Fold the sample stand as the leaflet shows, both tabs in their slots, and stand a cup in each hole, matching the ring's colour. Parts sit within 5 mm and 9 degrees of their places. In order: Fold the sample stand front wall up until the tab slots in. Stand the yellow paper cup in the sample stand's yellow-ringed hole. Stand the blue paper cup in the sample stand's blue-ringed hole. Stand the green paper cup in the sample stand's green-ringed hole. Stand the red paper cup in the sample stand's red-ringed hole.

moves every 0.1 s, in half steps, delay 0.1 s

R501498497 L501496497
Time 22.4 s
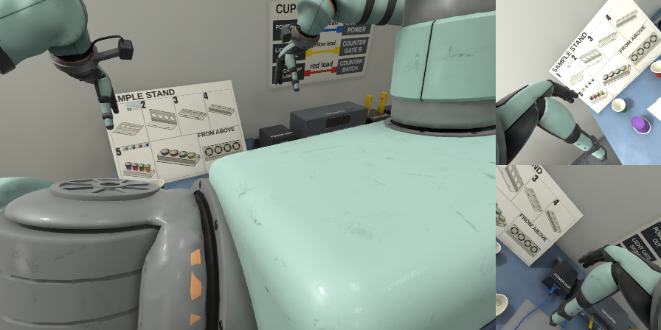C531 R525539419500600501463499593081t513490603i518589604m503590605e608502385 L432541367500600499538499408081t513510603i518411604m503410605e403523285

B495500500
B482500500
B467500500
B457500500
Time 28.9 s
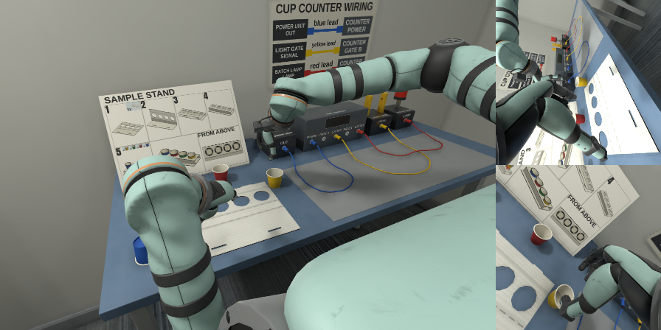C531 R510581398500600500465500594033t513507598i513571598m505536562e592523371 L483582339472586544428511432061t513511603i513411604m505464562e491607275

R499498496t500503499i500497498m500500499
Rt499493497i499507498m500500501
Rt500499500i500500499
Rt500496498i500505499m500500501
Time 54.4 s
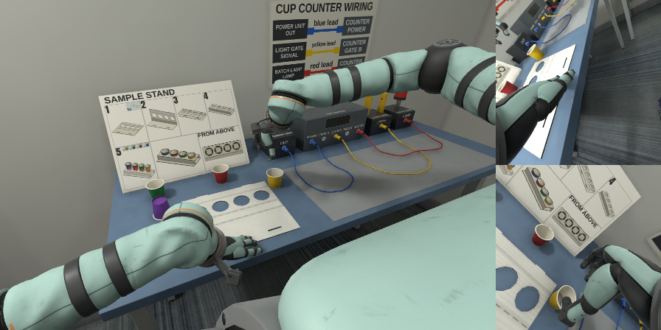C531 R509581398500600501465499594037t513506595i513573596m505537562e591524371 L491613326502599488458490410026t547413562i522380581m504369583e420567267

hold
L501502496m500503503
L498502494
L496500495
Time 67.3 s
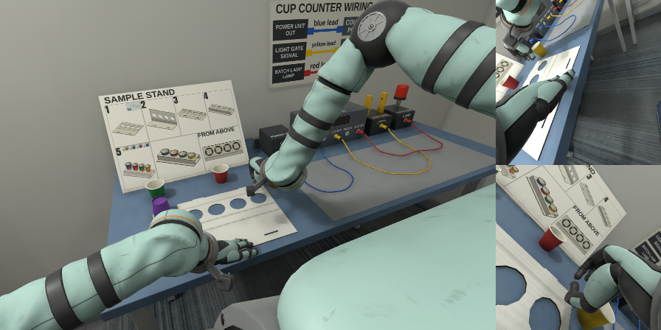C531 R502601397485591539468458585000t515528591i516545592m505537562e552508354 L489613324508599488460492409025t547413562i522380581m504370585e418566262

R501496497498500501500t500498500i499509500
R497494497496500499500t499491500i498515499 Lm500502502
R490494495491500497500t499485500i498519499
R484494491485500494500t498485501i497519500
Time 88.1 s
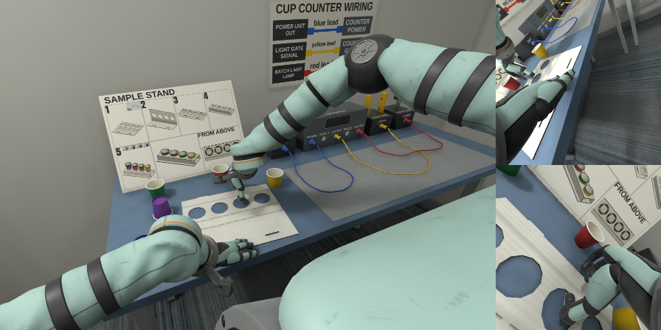C531 R489610393500600501470499596030t513510591i513568592m505536562e552519357 L490614325508599491460495409025t547413562i522380581m503370585e419567260

R501502502
R502502499 Lm499515514
R504502499
R504502499
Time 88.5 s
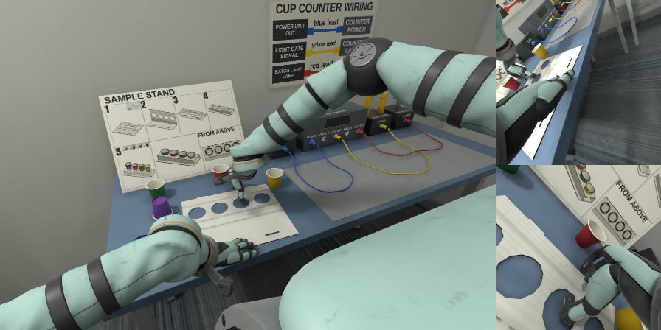C531 R488611393500600500470499596030t513510591i513568592m505536562e552520357 L490614325508599491460495408025t547413562i522380581m503371585e419567260

R502502499
R502502499 Lm499516514
hold
R502502499
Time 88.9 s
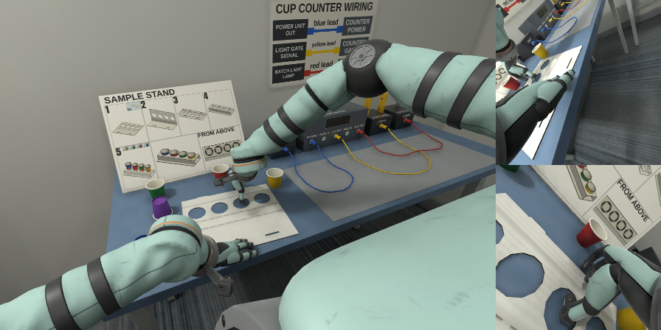C531 R488612393500600501470499596030t513510591i513568592m505536562e552521357 L490614325508599491460495408025t547413562i522380581m503370585e419567260

R502502499 Lm499516514
R502498499
Ri500501500
hold
hold
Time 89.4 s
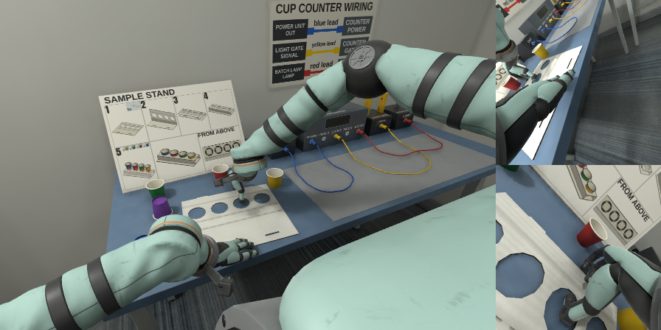C531 R488612393500600501470499596030t513510591i513569591m505536562e552521357 L490614325509599491460495408025t547413562i522380581m503371585e419567260

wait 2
R503498497
hold
R502500499t500502499i500499500 Lm499516515
Rt500505499i500495500
Rt500505500
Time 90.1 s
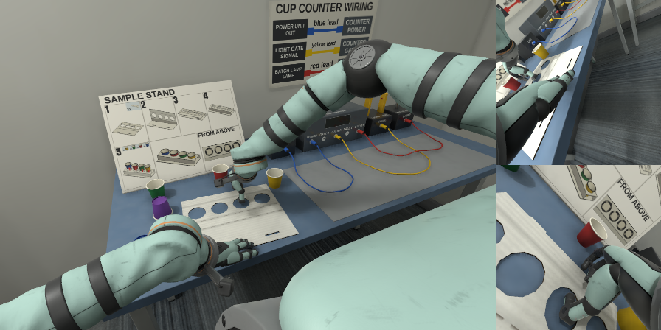C531 R489612393500600501470499596030t513510591i513569591m505536562e552521357 L490614325508599491460495408025t547413562i522380581m503371585e419567260

Rt501504500i501495500 Lm500516514
Rt501503500i500500501 Lm500515514
Ri500501500
Lm499516514
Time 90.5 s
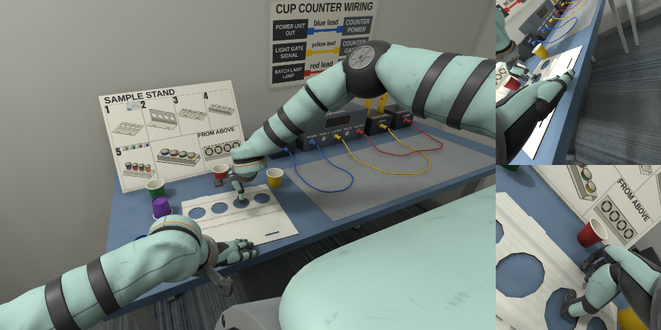C531 R488612393500600501470499596022t514516590i513565591m505536562e551521357 L490614325509599491460495408025t547413562i522380581m504371585e419567260

Rt500501500 Lm499517514
Rt500502500
hold
Rt500501500
R502500499i501496500
Rm500500498
Rt500502500i500496500 Lm499517515
Ri500496500m500500498
Rt500503499m500500498
R504502499
hold
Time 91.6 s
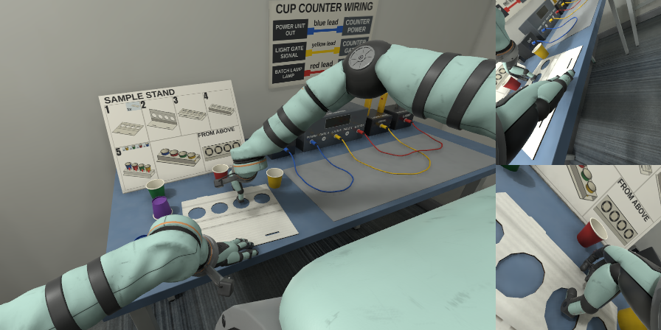C531 R488612393500600501470499596021t514517590i513565591m505536559e551521357 L490614325509599491460495408025t547413562i522380581m504371585e419567260

R504500499
R503500497500500500500
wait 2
R502502499
R499502498500498500500
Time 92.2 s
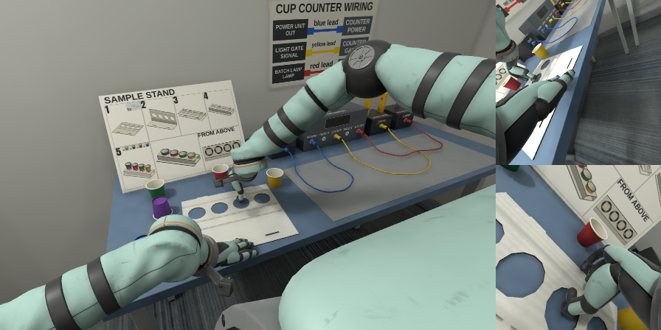C531 R488612393499600501470499596021t514517590i513565591m505536559e551521357 L490614325509599491460495408025t547413562i522380581m504371585e419567260

R497502497500496500500
R495502497500496500500
R495502497500496500500 Lm500517515
R495502497498494501500 Lm500517515
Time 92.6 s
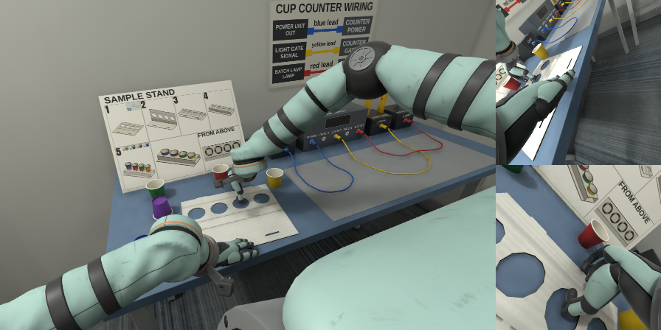C531 R488612393499600501469498595021t513517590i513564591m505536559e551521357 L490614325508599491460495408024t547413562i522380581m503371586e419567260

R493500498
R493500498500496500500
R495500497
R495500497500496500500
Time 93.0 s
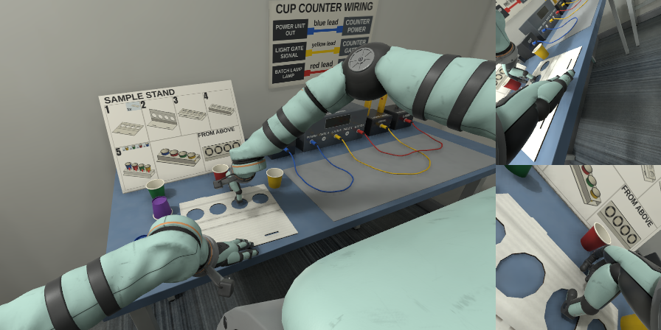C531 R487612392499600501466499594021t513516590i513564591m505536559e551522357 L490614325509599491460495408024t547413562i522380581m504372586e419567260

Lm500516514
hold
L501508496
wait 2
R500500500 L499508498m500515513
R500498500
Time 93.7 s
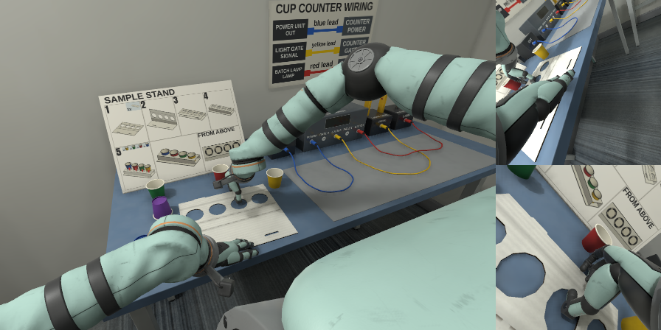C531 R486612392499600501464499593021t513516590i513564591m505536559e551522357 L490613325508599491460495408024t547413562i522380581m503372586e419567260

R500496500
R502494499503500501500
R500494500505500503500 Lm499514513
R500492500505500503500t502506499i500497499
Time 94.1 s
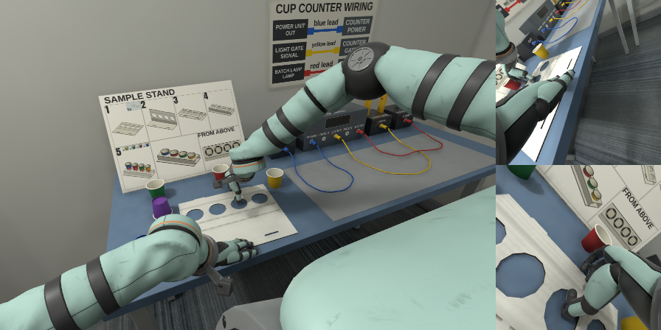C531 R486612392499600502464498593021t513516590i513564591m505536559e551521357 L489613325509599491460495408024t547413562i522380581m504372587e419567260

R502492499504500501500i500496499m500500499 Lm499514512
R502492499504500501500t502507499 Lm499514512
R502492499505500503500t502508499i501494499m500501498 Lm499513512
R502492499505500503500t502508498i501494498
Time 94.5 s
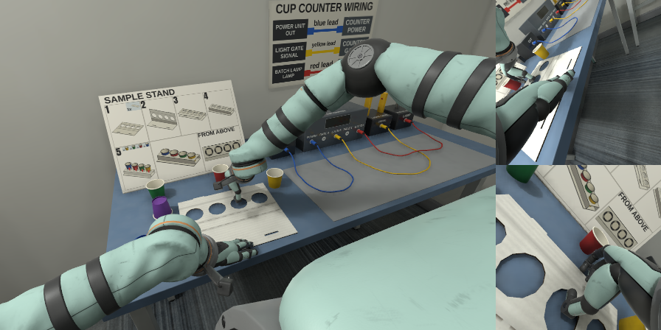C531 R486611392498600506464494593021t513516591i513563591m505536558e550520356 L489613325509599491460495408024t547413562i522380581m504372587e419567260

R502492499505500503500t502509498i501493498
R502492499504502501500 Lm499513512
R502494499503502501500t502510497i501492497m500500499 Lm499513511
R502496499503500501500 Lm499512511
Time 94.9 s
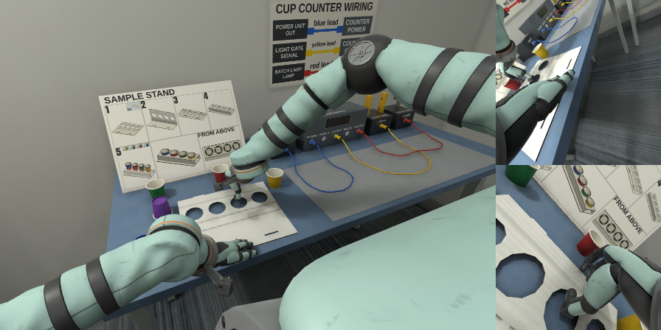C531 R486609392496599510465490593021t513517591i514563592m505537557e550519355 L489614325508599491460495408024t547413562i522380581m504371586e419567260

Rt502512497i501490497m500500498 Lm499513511
hold
Rt502513496i501489496m500500498
Lm498513511
Lm498513512
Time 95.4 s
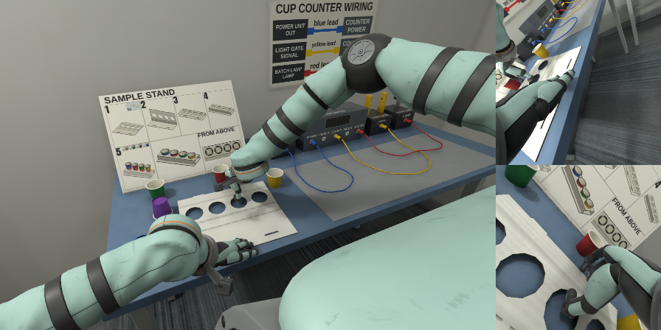C531 R486609392496599511464489593021t513517591i513563592m505537554e550519355 L489614325508599491460495408024t547413562i522380581m504372586e419567260

Lm498512512
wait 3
Lm499512511
R501498502
hold
hold
R503496501503500501500
R503494501505500503500
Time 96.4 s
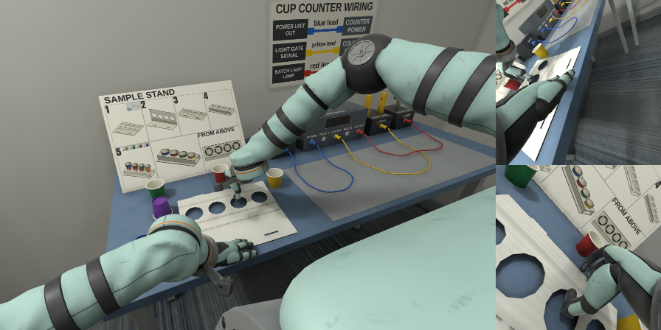C531 R486609392496599511464489593021t513516591i513563591m505537554e550519355 L489614325508599491460495408025t547413562i522380581m504371586e419567260

R504490499508500504500t503514496m500501499
R504486499510502505500
R501486497512502504500
R501488497512500504500
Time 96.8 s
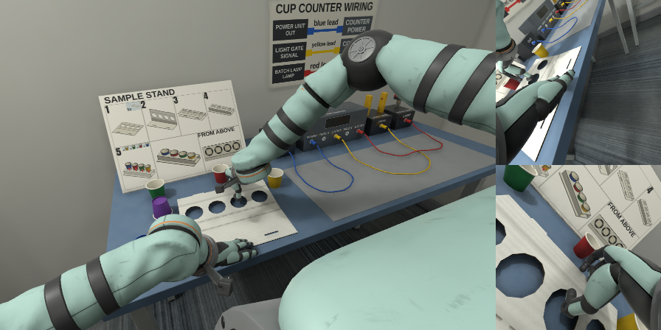C531 R486608392493598516465483592022t513516591i513563591m505538553e550517355 L489614325508599491460495408025t547413562i522380581m504371586e419567260

R503488497510500505500
R503488495510500505500e500500500
R503488495511502502500e500502500
R503486495511502502500e500502500
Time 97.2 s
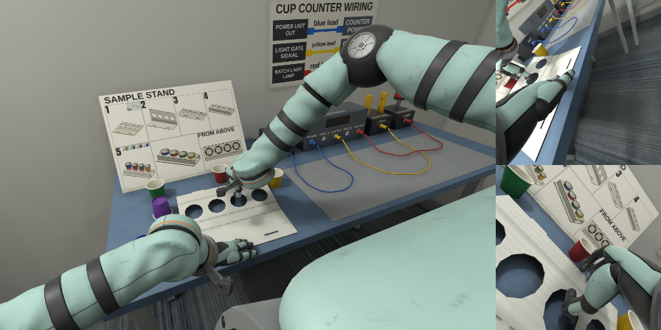C531 R486605392490596524465474590022t513517591i513563591m505538553e549516354 L489614325508599491460495408025t547413562i522380581m504371586e419567260

R503486495510500505500
R503486497510500505500
R505488496510502505500
R505488496510502505500 Lm499512511
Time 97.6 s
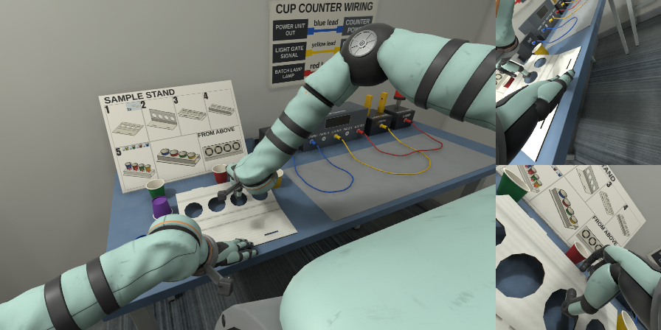C531 R486603391488594532466465587022t514517591i513563591m505538553e549515353 L489614325508599491460495408025t547413562i522380581m504371586e419567260

R503492497509500503500
R503492497
R502494499503502501500 Lm498512511
R502496499
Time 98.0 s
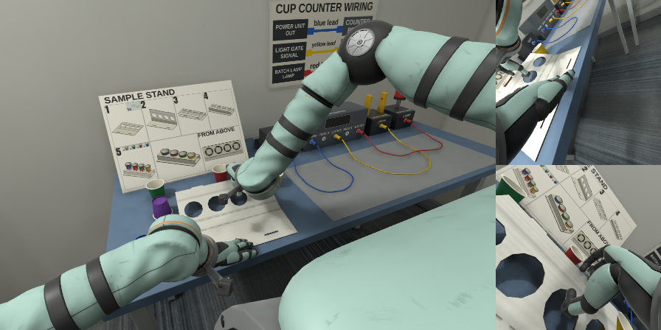C531 R487601390485591538467459585022t514517591i513563591m505538553e548514352 L489614325509599491460495408025t547413562i522380581m504371585e419567260

hold
hold
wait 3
R502496499503500501500
R503494497
